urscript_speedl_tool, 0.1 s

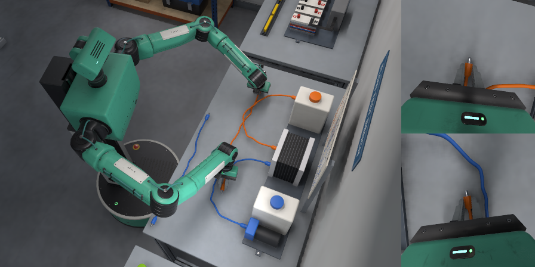R 0 1549 613, -11 92 -38, -96 0 26, 17. L 215 1549 1156, 16 92 36, 91 0 -41, 16. Base. Camera 1564, -6 86 50, 100 7 0

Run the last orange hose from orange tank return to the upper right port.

speedl(in_tool([0.000, 0.000, 0.000, 0.00, 0.00, 0.00]), a=5) # right
rq_move(254) # right
speedl(in_tool([0.000, 0.000, 0.000, 0.00, 0.00, 0.00]), a=5) # left
rq_move(254) # left
set_base([0.000, 0.000, 0.00])
